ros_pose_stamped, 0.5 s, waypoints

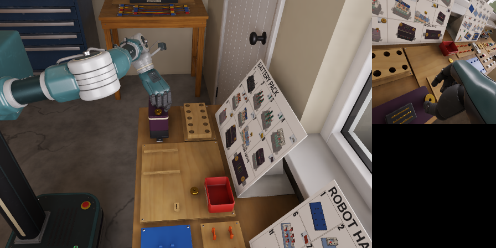R 537 70 139, 1 2 -100, 65 -76 -1, 20, tips 15 23 124, 15 71 125, 6 44 74, -10 41 66, -21 39 59. Camera 563 -749 758, 6 75 -65, 100 -6 2
pose: {position: {x: 0.5366, y: 0.0695, z: 0.1393}, orientation: {x: -0.938, y: -0.346, z: -0.008, w: 0.007}}
gripper: {position: 0.0197}
thumb: {thumb_x: 0.0150, thumb_y: 0.0227, thumb_z: 0.1242}
index: {index_x: 0.0153, index_y: 0.0712, index_z: 0.1254}
middle: {middle_x: 0.0064, middle_y: 0.0436, middle_z: 0.0745}
ring: {ring_x: -0.0098, ring_y: 0.0406, ring_z: 0.0659}
little: {little_x: -0.0214, little_y: 0.0394, little_z: 0.0592}

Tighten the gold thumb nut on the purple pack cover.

pose: {position: {x: 0.5287, y: 0.0674, z: 0.1414}, orientation: {x: -0.797, y: -0.604, z: -0.004, w: 0.003}}
gripper: {position: 0.0194}
thumb: {thumb_x: 0.0150, thumb_y: 0.0225, thumb_z: 0.1242}
index: {index_x: 0.0151, index_y: 0.0709, index_z: 0.1254}
middle: {middle_x: 0.0063, middle_y: 0.0436, middle_z: 0.0746}
ring: {ring_x: -0.0098, ring_y: 0.0406, ring_z: 0.0661}
little: {little_x: -0.0213, little_y: 0.0394, little_z: 0.0590}
